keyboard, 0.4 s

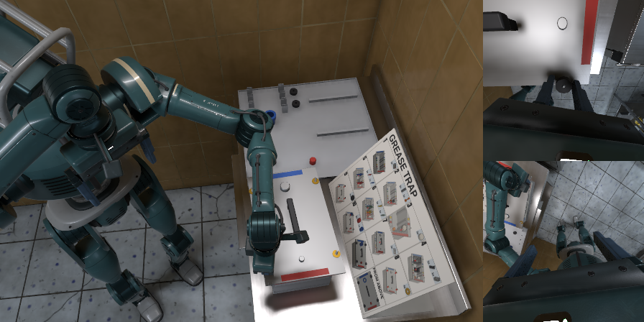R -251 582 372, 0 100 0, -72 0 -69, 110. L -9 981 356, 0 100 0, -12 0 -99, 35. Base. Camera 1144, -6 83 56, 100 7 0

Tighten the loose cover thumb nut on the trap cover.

L> q47
